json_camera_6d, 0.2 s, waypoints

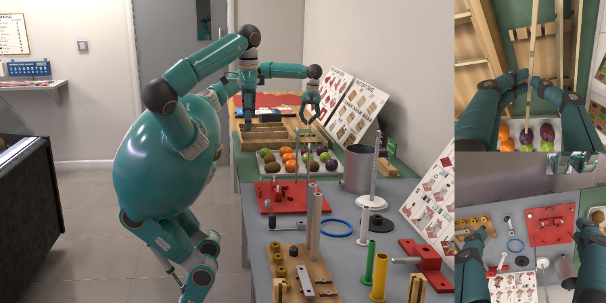R 63 -97 1241, 2 94 33, 6 -33 94, 126, tips 0 -75 146, 12 74 147, -12 74 147. L 385 -143 1984, -5 93 35, 98 11 -15, 0, tips 0 8 144, 12 -8 146, -12 -8 146. Base. Camera 629, -2 -94 -33
{"right": {"position": [0.063, -0.097, 1.241], "rotation": [-0.998, -0.002, 0.065, 0.062, -0.332, 0.941], "gripper": 0.126, "thumb": [0.000, -0.075, 0.146], "index": [0.012, 0.074, 0.147], "middle": [-0.012, 0.074, 0.147]}, "left": {"position": [0.385, -0.143, 1.984], "rotation": [0.175, -0.339, 0.924, 0.983, 0.110, -0.146], "gripper": 0.000, "thumb": [0.000, 0.008, 0.144], "index": [0.012, -0.008, 0.146], "middle": [-0.012, -0.008, 0.146]}, "base": [0.000, 0.000, 0.000]}

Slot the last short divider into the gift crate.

{"right": {"position": [0.064, -0.096, 1.242], "rotation": [-0.998, -0.001, 0.065, 0.062, -0.332, 0.941], "gripper": 0.126, "thumb": [0.000, -0.075, 0.146], "index": [0.012, 0.074, 0.147], "middle": [-0.012, 0.074, 0.147]}, "left": {"position": [0.335, -0.139, 1.975], "rotation": [0.468, -0.314, 0.826, 0.883, 0.213, -0.419], "gripper": 0.000, "thumb": [0.000, -0.022, 0.124], "index": [0.012, 0.018, 0.132], "middle": [-0.012, 0.015, 0.133]}, "base": [0.000, 0.000, 0.000]}
